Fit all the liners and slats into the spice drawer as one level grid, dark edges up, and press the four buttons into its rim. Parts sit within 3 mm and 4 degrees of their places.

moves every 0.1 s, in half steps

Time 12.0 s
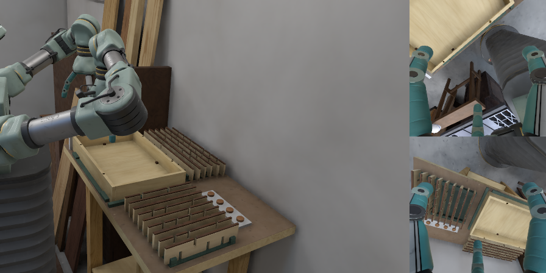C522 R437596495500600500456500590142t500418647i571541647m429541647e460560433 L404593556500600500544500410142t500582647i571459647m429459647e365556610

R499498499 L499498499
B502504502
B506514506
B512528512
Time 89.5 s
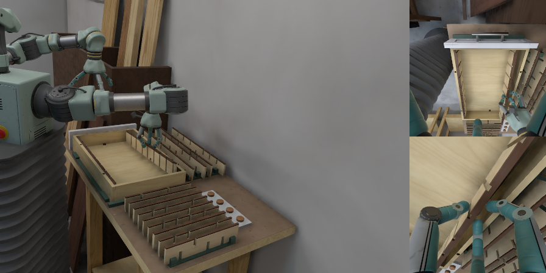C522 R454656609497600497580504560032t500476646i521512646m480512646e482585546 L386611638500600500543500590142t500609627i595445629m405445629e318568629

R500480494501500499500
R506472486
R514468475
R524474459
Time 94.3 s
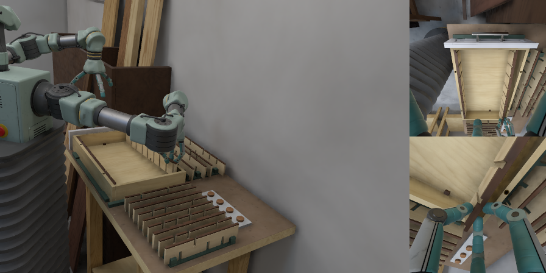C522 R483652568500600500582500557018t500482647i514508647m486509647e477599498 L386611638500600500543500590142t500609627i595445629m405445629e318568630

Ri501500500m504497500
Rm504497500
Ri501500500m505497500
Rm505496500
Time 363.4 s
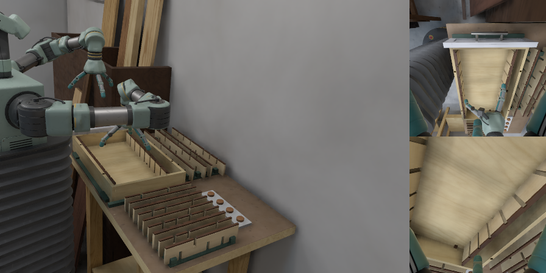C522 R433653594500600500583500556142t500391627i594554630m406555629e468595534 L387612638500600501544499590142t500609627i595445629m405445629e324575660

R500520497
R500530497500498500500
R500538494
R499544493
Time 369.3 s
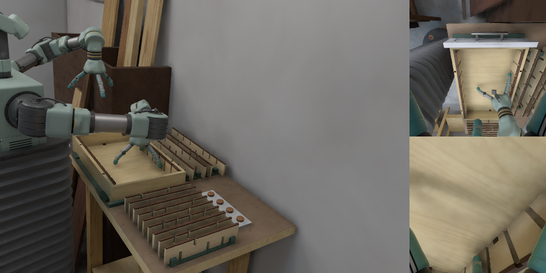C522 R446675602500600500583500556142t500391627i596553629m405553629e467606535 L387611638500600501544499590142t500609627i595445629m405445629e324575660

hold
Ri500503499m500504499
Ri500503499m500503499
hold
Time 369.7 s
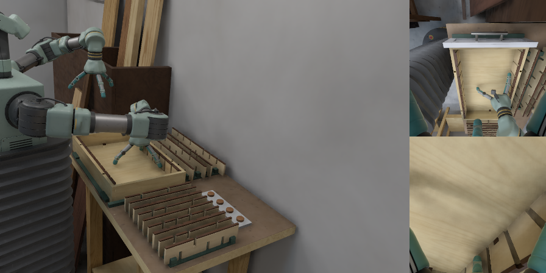C522 R445675601500600500583500556142t500391627i595555629m404554629e467606535 L387612638500600500544500590142t500609627i595445629m405445629e324575660

Ri501502498m500503498
R499496496i501502498
R491496492
R484488487
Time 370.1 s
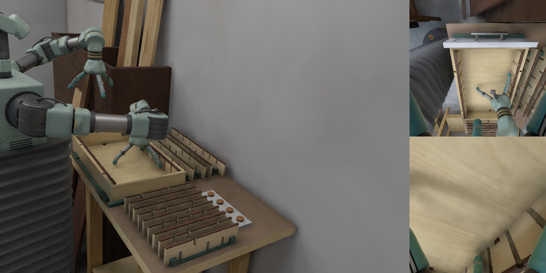C522 R445675601500600500583500556142t500391627i595556629m406556629e467606535 L387612638500600500544500590142t500609627i595445629m405445629e324575660

R482472487i501501499
R484450490i501500500m498499499
R489430492i500499500
R489420492
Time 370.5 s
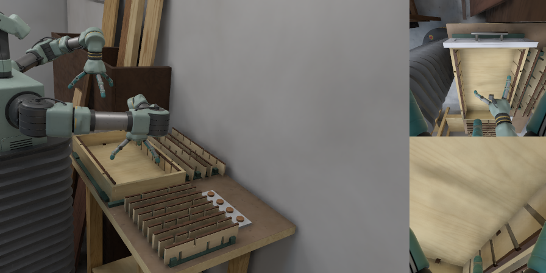C522 R443667600500600500582500557142t500391627i596556629m405555629e468602534 L387612638500600501544499590142t500609627i595445629m405445629e324575660

R490418490
R491422492
R491426492
R493432493
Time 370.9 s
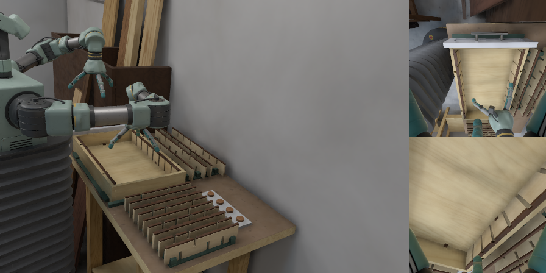C522 R441654598500600500583500557142t500391627i594554630m405555629e468594533 L387612638500600501544499590142t500609627i595445629m405445629e324575660

R493444496
R496460496
R497478497500500500500
hold
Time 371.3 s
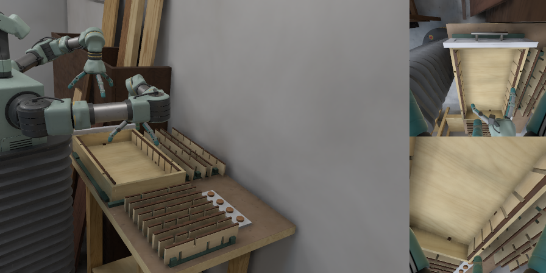C522 R441648598500600500583500557142t500391627i594554630m405555629e468589533 L387612638500600501544499590142t500609627i595445629m405445629e324575660

hold
hold
R506496486500504500500t500506505i494496504m506497504
R511494472500508500500t500512510i489493509m512493509
R523492449500516500500i489493508
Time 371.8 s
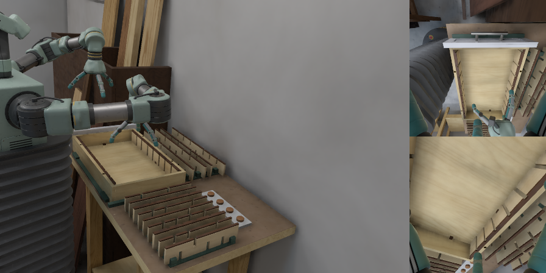C522 R442648596500600500584500554142t500399634i587550635m412551634e469588531 L387612638500600500544500590142t500609627i595445629m405445629e324575660

R531488432500522500500t500513510i490494508m510494508
R541486416501528499500t500512508i490495507m509495507
R545484407500532500500t500512508i489494508m511493509
R549484399500534500500t500510506i489494506m511493507
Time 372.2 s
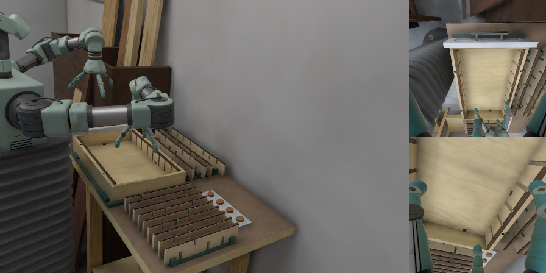C522 R449646582500600500592499540142t500413644i575543644m423544643e472588518 L387612638500600500544499590142t500609627i595445629m405445629e324575660

R551486398500536500500t500509504i489494504m512493505
R554490398500538500500t500508502i490494502m513493502
R556494398500540500500t500507500i489493500m510495500
R559498398500542500500t500505500i490494500m510495500
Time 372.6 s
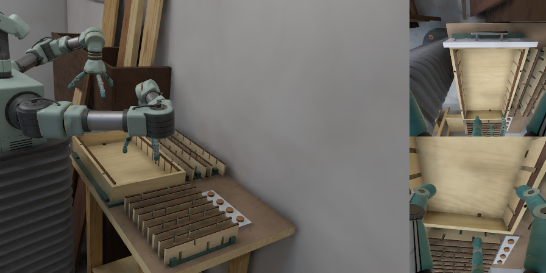C522 R457644567500600501598499522133t500423647i563536647m437536647e474588498 L387612638500600501544499590142t500609627i595445629m405445629e324575660

R559500398500542500500t500505500i491495500m510494500
R556502398500542500500t500509500i490494500m510494500
R554500398499540501500t500510500i490494500m510494500
R551500398499540501500t500510500i490494500m510494500
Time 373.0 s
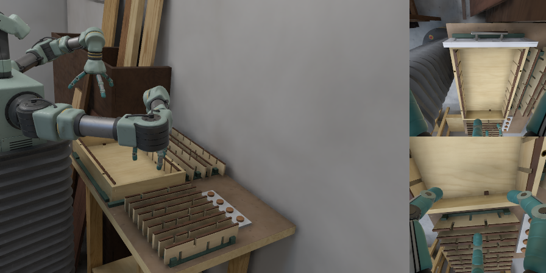C522 R468645547500600501600500494105t500434647i550528647m450529647e472590478 L387612638500600501544499590142t500609627i595445629m405445629e324575660

R549502399500540500500t500509500i490494500m510494500
R554502401499542499500t500508500i490494500m510494500
R558502402499542499500t500509500i490494500m510494500e469504421
R559500407499542499500t500509500i490494500m510494500
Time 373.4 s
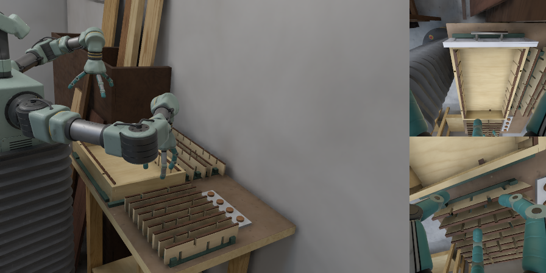C522 R476646532500600501596500473083t500443647i540522647m460523647e466592462 L387612638500600501544499590142t500609627i595445629m405445629e324575661

R558500405500542500500t500510500i489494500m511494500
R558504405500540500500t500509500i489494500m511494500
R558504402500540500500t500511500i489494500m511494500
R556504401499540499500t500512500i489494500m511494500
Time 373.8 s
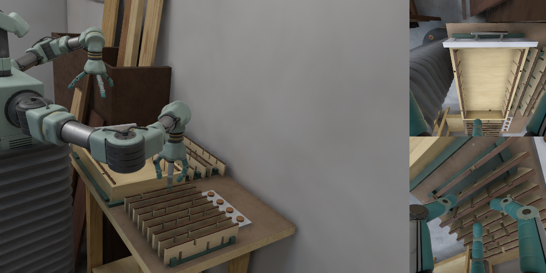C522 R488647514500600501585501448052t500457647i526515647m474515647e460593450 L387612638500600501544499590142t500609627i595445629m405445629e324575661

R555502399499542499500t500512500i494496500m509495500
R555502402500542500500t500513500i495497500m505497500
R556502407500542500500t500513500i496498500m503498500
R555506408500538500500t500510500i499500500
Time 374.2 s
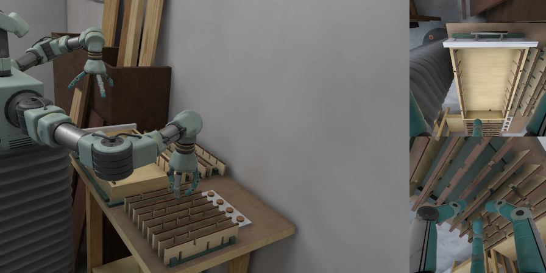C522 R496648499500600501572501431034t500471647i520511647m481511647e454595442 L387611638500600501544499590142t500609627i595445629m405445629e324575661

R554514409499534499500t500506498i490494496m510494496
R549526419499526499500t500504500i499500500m501499500
R544536433499520499500t500506498i493496497m506496497
R532538450499512499500t500511496i489494494m510494494
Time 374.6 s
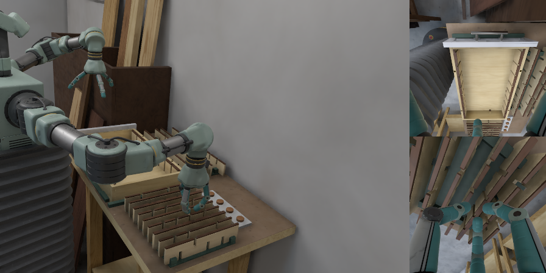C522 R506653484500600501558501419018t500480646i514508645m486508645e451595439 L387611638500600501544499590142t500609627i595445629m405445629e324575661

R524530465499508499500t500500501i503502501m497502501
R511518480t500497502
Ri509505504
hold
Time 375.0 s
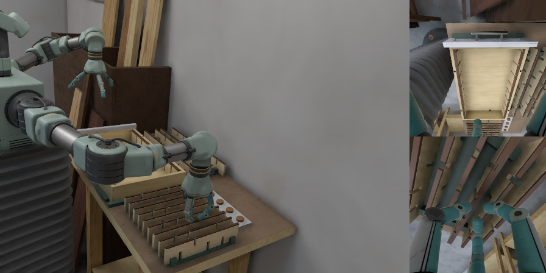C522 R509656480500600500556500417024t500480647i517510646m483510646e451596439 L387612638500600501544499590142t500609627i595445629m405445629e324575661

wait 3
R496496501
R496494501
hold
hold
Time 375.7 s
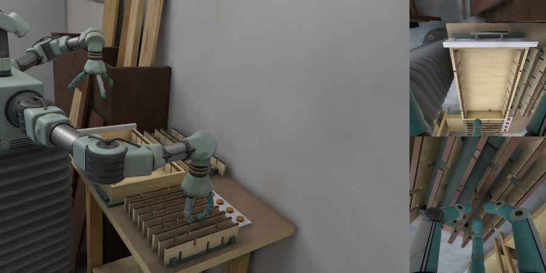C522 R509656481500600500556500417025t500479647i518510646m482510646e451596438 L387612638500600501544499590142t500609627i595445629m405445629e324575661

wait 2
R496498501
R494500503
R494504503
R494508503
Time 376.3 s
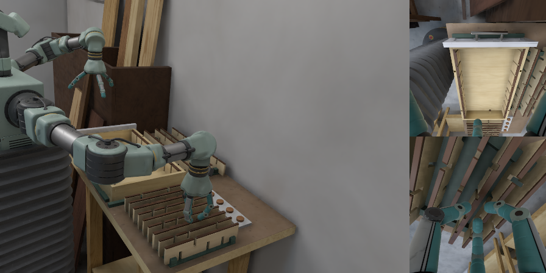C522 R508657481500600500556500417025t500479647i518510646m482510646e451596438 L387612638500600501544499590142t500609627i595445629m405445629e324575661

R496510501
R496510501
R496510499
R496510499
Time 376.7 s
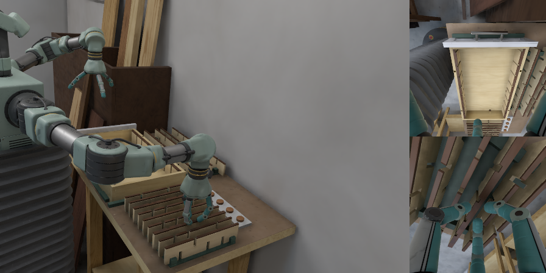C522 R508659481500600500556500417025t500479647i518510646m482510646e451596438 L387612638500600501544499590142t500609627i595445629m405445629e324575661

R499512499500500500500
R497510500
R499508501
R496504501
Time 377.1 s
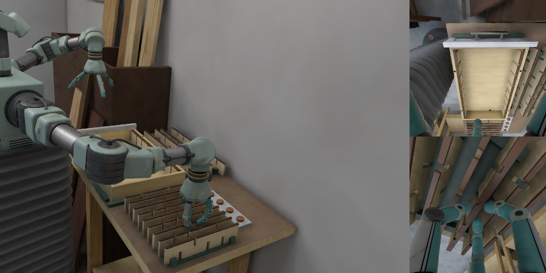C522 R508661481500600500556500417025t500479647i518510646m482510646e451596439 L387612638500600501544499590142t500609627i595445629m405445629e324575661

R496502501
hold
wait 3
R499498499
R499500499
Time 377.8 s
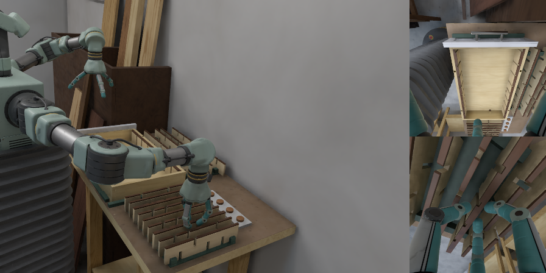C522 R508662481500600500556500417025t500479647i518510646m482510646e451596439 L387612638500600501544499590142t500609627i595445629m405445629e324575661

R499502499
hold
R499500499
hold
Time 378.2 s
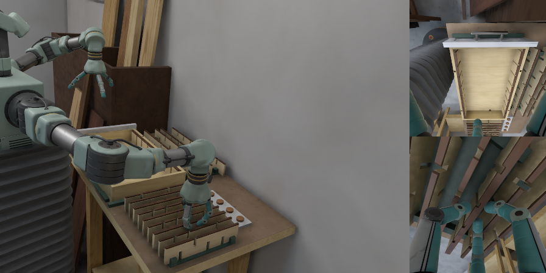C522 R508663481500600500556500417025t500479647i518510646m482510646e452596439 L387612638500600501544499590142t500609627i595445629m405445629e324575661

hold
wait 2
Rt500506500i496498500m504498500
hold
Rt500506500i496498500m504497500
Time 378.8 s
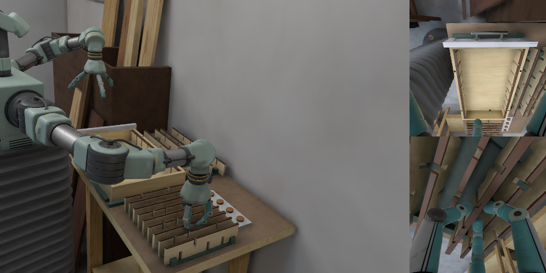C522 R508663481500600500556500417020t500483647i516509647m485509647e452596439 L387612638500600501544499590142t500609627i595445629m405445629e324575661

Rt500501500i496497500m504497500
Rt500500499i501500500m505497500
Rm505496500
Rm506496499
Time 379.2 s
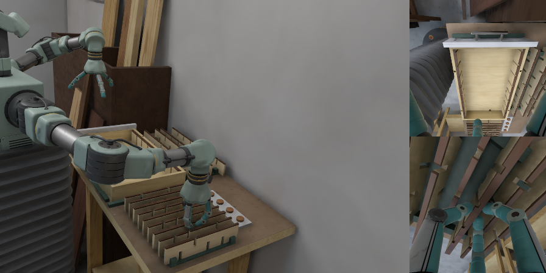C522 R508663481500600500556500417017t500482647i515509647m488508648e452596439 L387612638500600501544499590142t500609627i595445629m405445629e324575661

Rm506496499
Rm506495499
Rt500509496i491494495m509493494
Rt500519490i479487487m520486484
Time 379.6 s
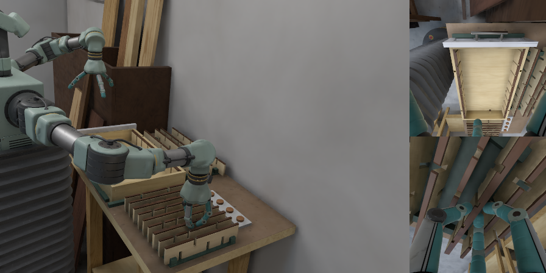C522 R508663481500600500556500417014t500482647i514508646m493506648e452596439 L387612638500600501544499590142t500609627i595445629m405445629e324575661

Rt500527483i470483477m528481473
Rt500527483i477485482m524481477
Ri477485481m523481478
R497494500t500526484m522480478
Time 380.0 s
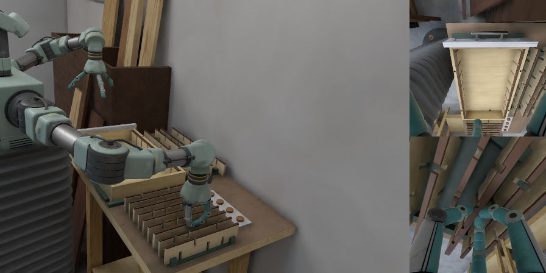C522 R508663481500600500556500417005t500484646i507506643m497506645e452596439 L387612638500600501544499590142t500609627i595445629m405445629e324575661

R497490500
R497488500t500526485
R497484500
R497484500
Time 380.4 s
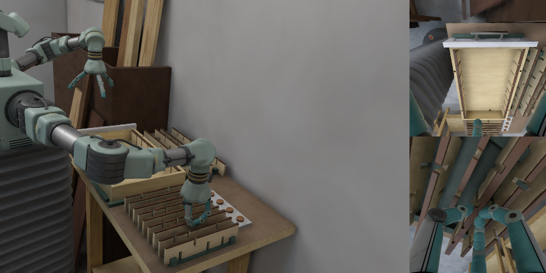C522 R508662481500600500556500417005t500484646i507506643m497506645e452596439 L387612638500600501544499590142t500609627i595445629m405445629e324575661

R497482500m521479479
R497480500
R497480500
R497480500
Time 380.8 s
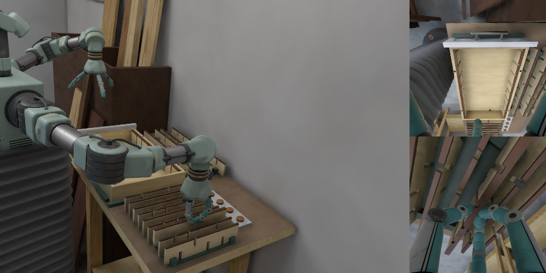C522 R508659481500600500556500417005t500484646i507506642m496506645e451596439 L387612638500600501544499590142t500609627i595445629m405445629e324575661

R497482500
R500484500t501526484i478485482m520478479
R500484500t500526485m525482476
hold
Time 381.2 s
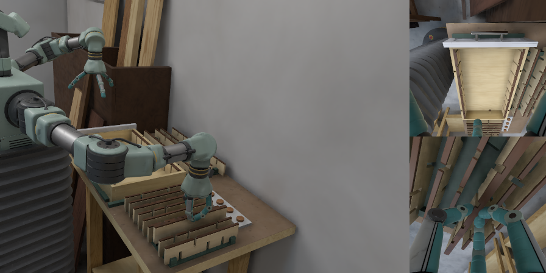C522 R509658481500600500556500417005t500484646i506506643m496505645e451596439 L387612638500600501544499590142t500609627i595445629m405445629e324575661

R497490500
hold
hold
hold
R497484500e506486506
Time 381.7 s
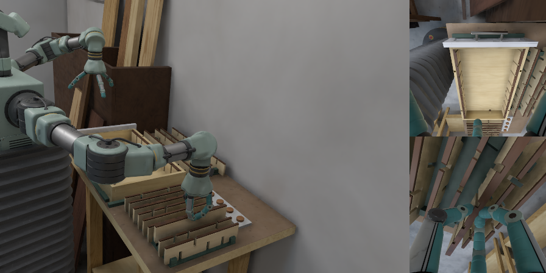C522 R509657481500600500556500417005t500484646i507506643m497506645e451596439 L387612638500600501544499590142t500609627i595445629m405445629e324575661

R497472500
R497454503
R496444504
R492430509
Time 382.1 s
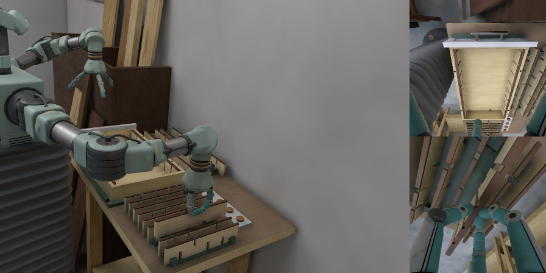C522 R509651481500600500556500417005t500484646i507506643m497506645e452593439 L387612638500600501544499590142t500609627i595445629m405445629e324574661

R484428516
R469444531
R456468550
R448486561
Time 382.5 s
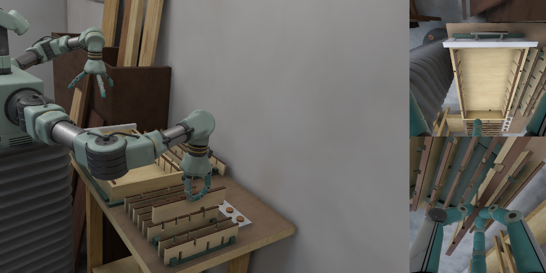C522 R506642485500600500556500417005t500484646i507506643m497506645e452593439 L387612638500600501544499590142t500609627i595445629m405445629e324574661

R446496565
R448498567501498501500
R451498569
R452498571
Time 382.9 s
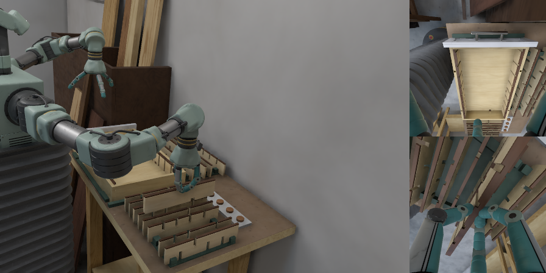C522 R497642497500600500557500418005t500484646i507506643m497506645e454592441 L387612638500600501544499590142t500609627i595445629m405445629e324574661

R451498569501500501500
R449498568
R448498569
R448496572
